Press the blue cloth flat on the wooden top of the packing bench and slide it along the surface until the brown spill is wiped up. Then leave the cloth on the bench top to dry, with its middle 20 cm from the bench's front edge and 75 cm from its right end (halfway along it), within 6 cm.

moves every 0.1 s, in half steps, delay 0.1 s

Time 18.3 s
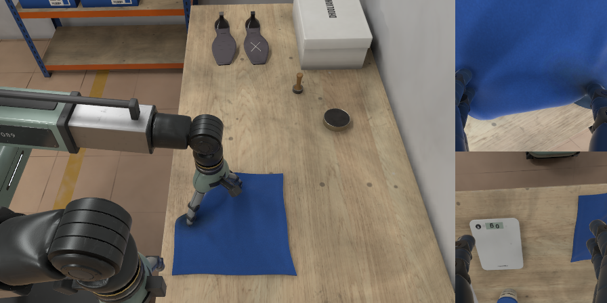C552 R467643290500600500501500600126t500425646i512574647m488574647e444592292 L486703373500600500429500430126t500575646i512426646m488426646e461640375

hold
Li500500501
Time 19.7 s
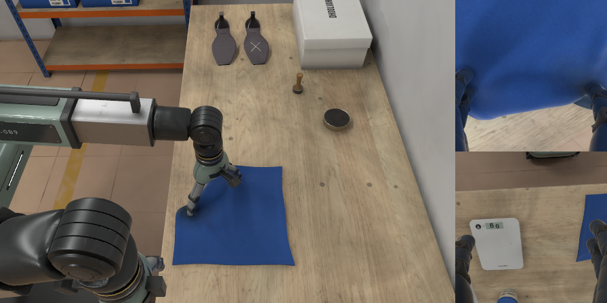C552 R467643290500600500501500600126t500425646i512574647m488574647e444592292 L486703379500600500429500430126t500575645i512426646m488426647e461640381

L500506529
L500506529
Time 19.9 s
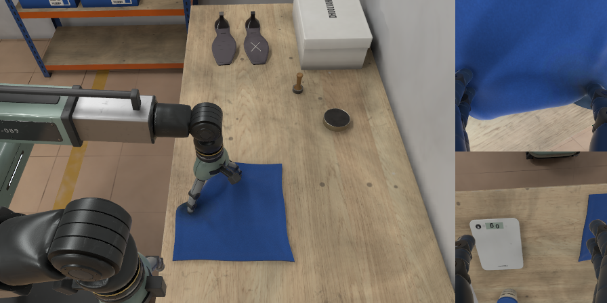C552 R467643290500600500501500600126t500425646i512574647m488574647e444592292 L486703382500600500429500430126t500575645i512426646m488426647e461640382

L500506529
L500506529
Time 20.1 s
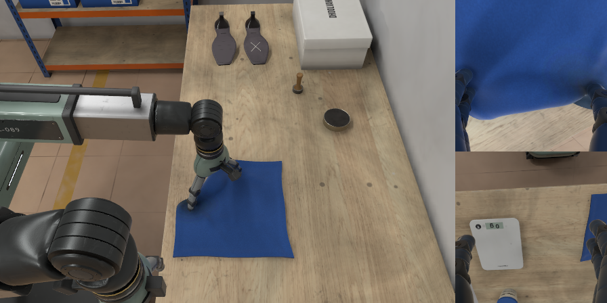C552 R467643290500600500501500600126t500425646i512574647m488574647e444592292 L486703383500600500429500430126t500575645i512426646m488426647e461640383

L500506529t500498501m500501500
L500506529
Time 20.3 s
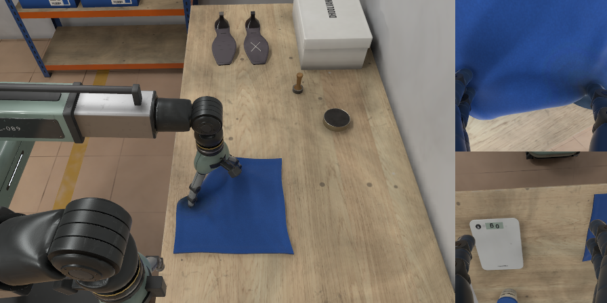C552 R467643290500600500501500600126t500425646i512574647m488574647e444592292 L486703385500600500429500430126t500575645i512426646m488426647e461640385

L499506531
L499506531
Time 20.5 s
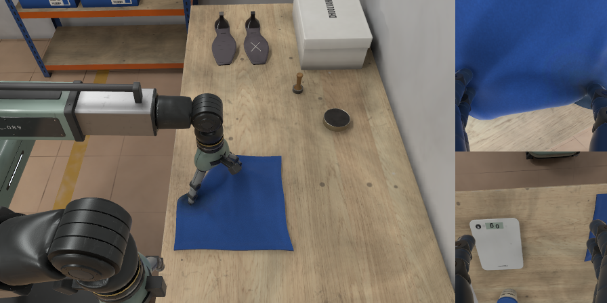C552 R467643290500600500501500600126t500425646i512574647m488574647e444592292 L486703387500600500429500430126t500575645i512426646m488426647e461640387

L499506531
L499506531
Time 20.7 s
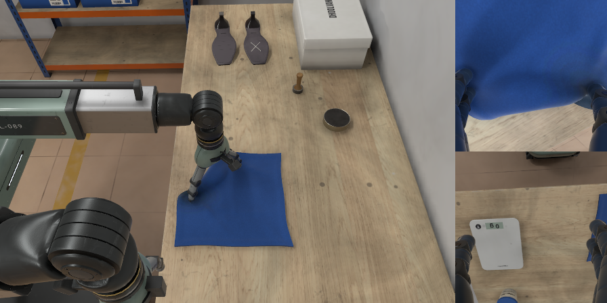C552 R467643290500600500501500600126t500425646i512574647m488574647e444592292 L486703390500600500429500430126t500576645i512426646m488426647e461640389

L499506531
L500506529t500496501
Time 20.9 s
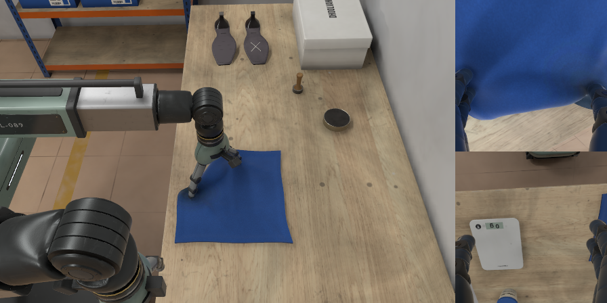C552 R467643290500600500501500600126t500425646i512574647m488574647e444592292 L486703392500600500429500430126t500576645i512426646m488426647e461640390

L500506529i500500501
L500506529m500499500
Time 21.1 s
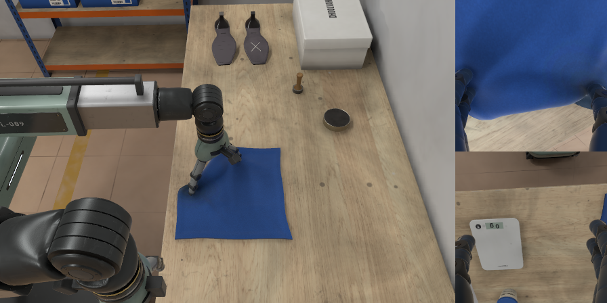C552 R467643290500600500501500600126t500425646i512574647m488574647e444592292 L486703394500600500429500430126t500575645i512426646m488426647e461640392

L500504529
L498506528t500497502
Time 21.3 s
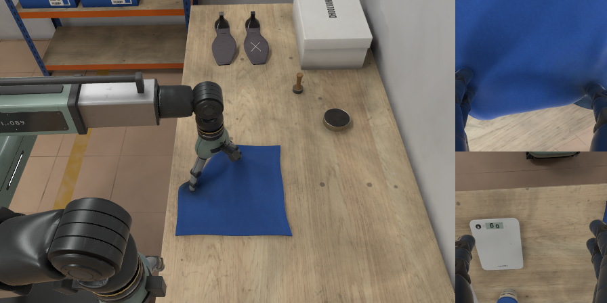C552 R467643290500600500501500600126t500425646i512574647m488574647e444592292 L486703397500600500429500430126t500575645i512425647m488425646e461640395

L500506529m500501500
L500506529t500498502i500501500
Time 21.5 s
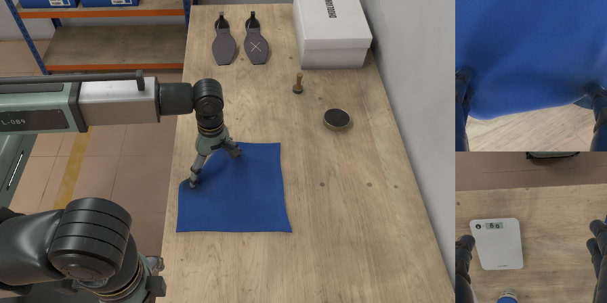C552 R467643290500600500501500600126t500425646i512574647m488574647e444592292 L486703398500600500429500430126t500575645i512425647m488425646e461640396

L499506531
L499506531
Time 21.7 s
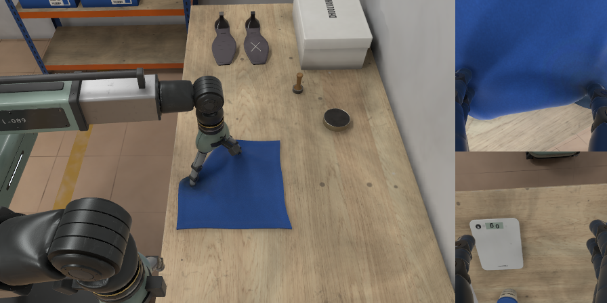C552 R467643290500600500501500600126t500425646i512574647m488574647e444592292 L486703400500600500429500430126t500575646i512426647m488426646e461640397

L500506529t500496501
L500506529m500501501
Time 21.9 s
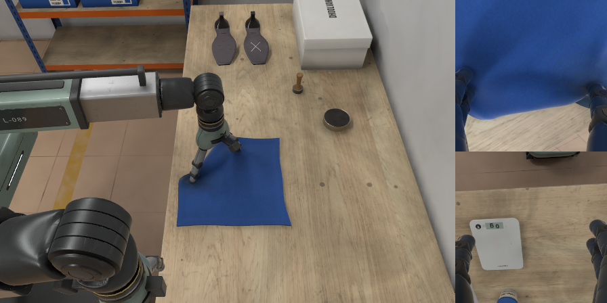C552 R467643290500600500501500600126t500425646i512574647m488574647e444592292 L486703402500600500429500430126t500576646i512426647m488426646e461640399

L500506529
L499506531
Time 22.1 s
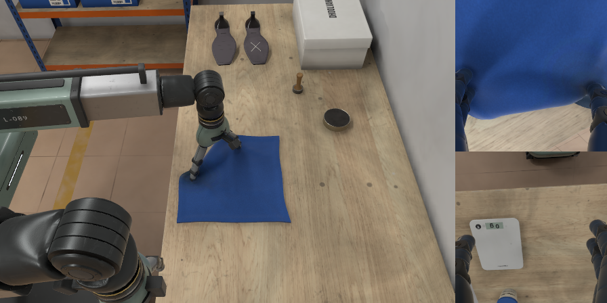C552 R467643290500600500501500600126t500425646i512574647m488574647e444592292 L486703405500600500429500430126t500575646i512426647m488426646e461640401

L499506531
L499506531
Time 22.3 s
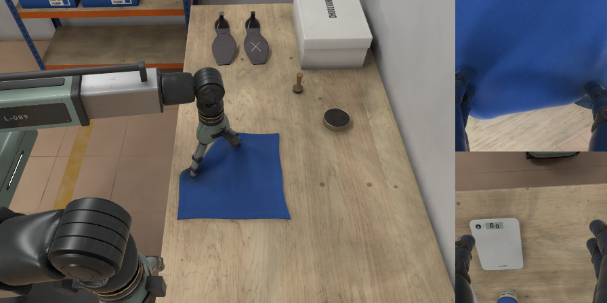C552 R467643290500600500501500600126t500425646i512574647m488574647e444592292 L486703407500600500429500430126t500575646i512426647m488426647e461640404

L499506531
L500506529
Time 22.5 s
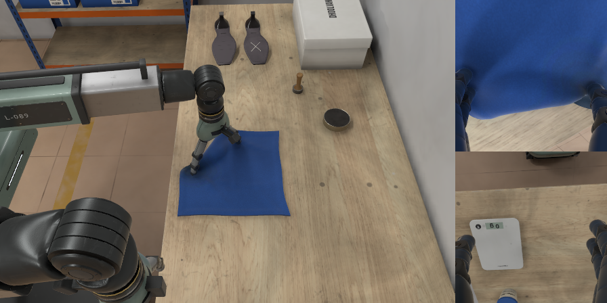C552 R467643290500600500501500600126t500425646i512574647m488574647e444592292 L486703409500600500429500430126t500575646i512426647m488426647e461640404

L500506529
L501506527
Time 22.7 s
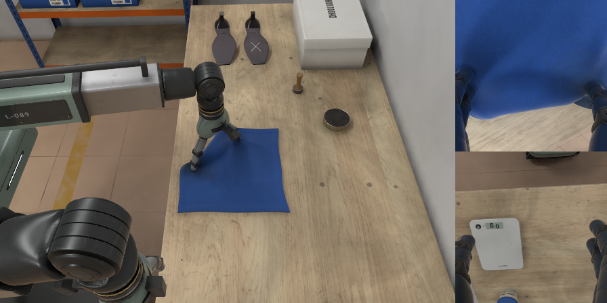C552 R467643290500600500501500600126t500425646i512574647m488574647e444592292 L486703411500600500429500430126t500575646i512426647m488426647e461640406

L501506524
L500506519t500497501
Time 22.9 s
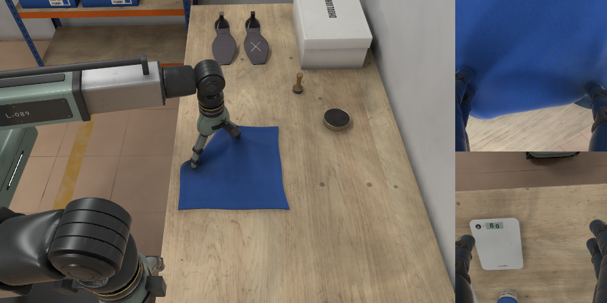C552 R467643290500600500501500600126t500425646i512574647m488574647e444592292 L486703413500600500429500430126t500575646i512426647m488426647e461640408

hold
hold
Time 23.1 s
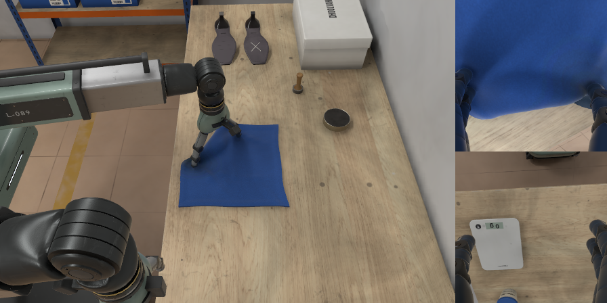C552 R467643290500600500501500600126t500425646i512574647m488574647e444592292 L486703415500600500429500430126t500575646i512426647m488426647e461640409

hold
Li500500499
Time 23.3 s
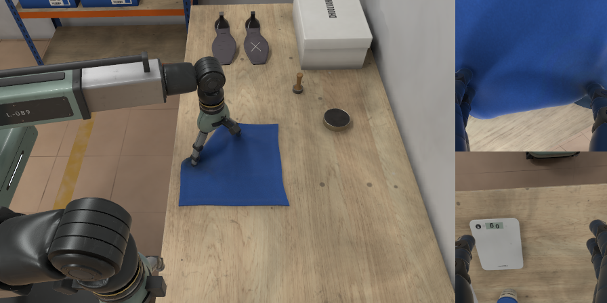C552 R467643290500600500501500600126t500425646i512574647m488574647e444592292 L486703415500600500429500430126t500575646i512426647m488426647e461640410

hold
Lm500500499
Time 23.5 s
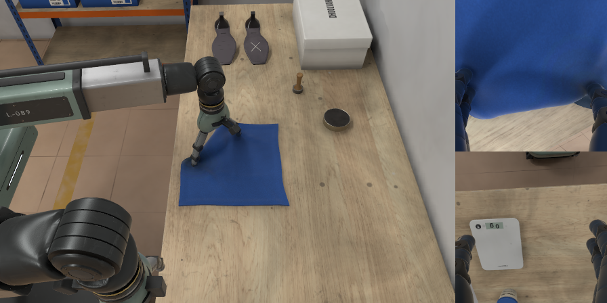C552 R467643290500600500501500600126t500425646i512574647m488574647e444592292 L486703415500600500429500430126t500575645i512426646m488426647e461640410

L500506507
L500506512
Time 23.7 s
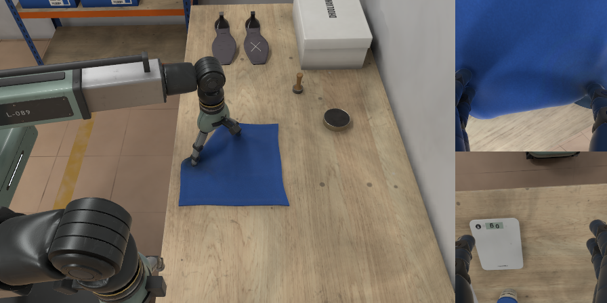C552 R467643290500600500501500600126t500425646i512574647m488574647e444592292 L486703415500600500429500430126t500575645i512426646m488426647e461640410

L500504519t500497501i500501501m500500501
L500504526
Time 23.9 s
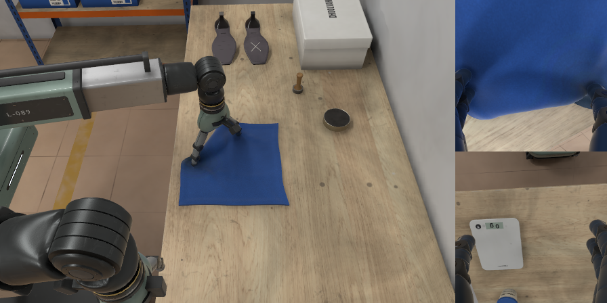C552 R467643290500600500501500600126t500425646i512574647m488574647e444592292 L486703416500600500429500430126t500575645i512426646m488426646e462640410

L499504531m500501501
L495506533
